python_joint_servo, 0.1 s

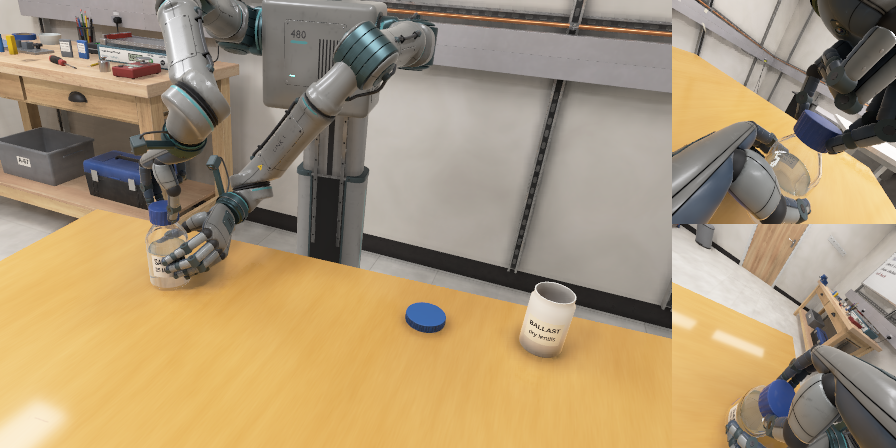R joints 111 -1 36 57 -11 -121 -161, 574 -121 140, 0 0 -100, -51 -86 0, 38, tips 16 18 122, 23 72 123, 6 71 123, -8 29 64, -17 31 56. L joints 96 -6 37 92 -13 84 12, 579 -119 58, 60 -70 -38, -77 -64 -3, 62, tips 18 -9 123, 22 -86 123, 4 -84 124, -12 -84 119, -28 -78 107. Torso joints 802. Camera 1238 330 507, -87 -20 -45, -25 97 6
right.servo_j([1.939, -0.022, 0.634, 0.990, -0.186, -2.119, -2.813])
right.gripper.move(0.038)
right.move_thumb(0.016, 0.018, 0.122)
right.move_index(0.023, 0.072, 0.123)
right.move_middle(0.006, 0.071, 0.123)
right.move_ring(-0.008, 0.029, 0.064)
right.move_little(-0.017, 0.031, 0.056)
left.servo_j([1.674, -0.109, 0.654, 1.598, -0.234, 1.463, 0.203])
left.gripper.move(0.062)
left.move_thumb(0.018, -0.009, 0.123)
left.move_index(0.022, -0.086, 0.123)
left.move_middle(0.004, -0.084, 0.124)
left.move_ring(-0.012, -0.084, 0.119)
left.move_little(-0.028, -0.078, 0.107)
torso.move(0.802)

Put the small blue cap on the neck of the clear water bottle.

right.servo_j([1.905, -0.085, 0.524, 0.864, 0.021, -2.165, -2.731])
right.gripper.move(0.024)
right.move_thumb(0.019, 0.051, 0.111)
right.move_index(0.021, 0.053, 0.119)
right.move_middle(0.006, 0.055, 0.117)
right.move_ring(-0.008, 0.029, 0.063)
right.move_little(-0.017, 0.031, 0.057)
left.servo_j([1.665, -0.104, 0.655, 1.592, -0.231, 1.448, 0.209])
left.gripper.move(0.046)
left.move_thumb(0.018, -0.046, 0.112)
left.move_index(0.021, -0.072, 0.123)
left.move_middle(0.005, -0.061, 0.119)
left.move_ring(-0.012, -0.079, 0.119)
